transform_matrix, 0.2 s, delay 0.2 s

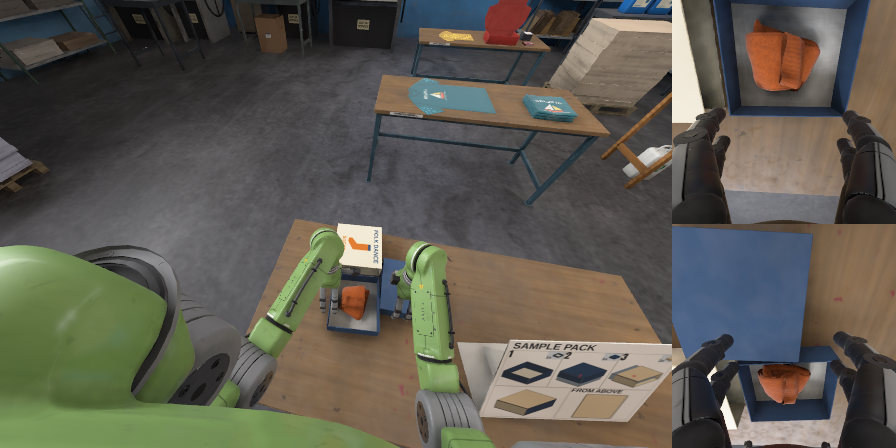R 416 -99 119, -1 3 -100, -99 -17 0, 112, tips 18 -64 147, 18 64 147, -18 64 146, -18 -64 146. L 379 123 120, -3 -5 -100, -98 -19 4, 126, tips 19 74 147, 18 -74 146, -18 -74 146, -18 74 146. Base. Camera 103 23 852, 58 18 -79, 30 -96 0
right matrix: 0.167 -0.986 -0.007 0.416 -0.985 -0.167 0.034 -0.099 -0.034 0.001 -0.999 0.119; gripper: 0.112; thumb: 0.018 -0.064 0.147; index: 0.018 0.064 0.147; middle: -0.018 0.064 0.146; ring: -0.018 -0.064 0.146
left matrix: 0.190 -0.981 -0.028 0.379 -0.981 -0.188 -0.051 0.123 0.045 0.037 -0.998 0.120; gripper: 0.126; thumb: 0.019 0.074 0.147; index: 0.018 -0.074 0.146; middle: -0.018 -0.074 0.146; ring: -0.018 0.074 0.146
base: 0.000 0.000 0.000

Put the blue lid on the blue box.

right matrix: 0.135 -0.991 -0.001 0.441 -0.991 -0.135 0.007 -0.155 -0.007 0.000 -1.000 0.121; middle: -0.018 0.063 0.146
left matrix: 0.191 -0.979 -0.075 0.403 -0.981 -0.189 -0.043 0.095 0.027 0.082 -0.996 0.122; ring: -0.018 0.074 0.147
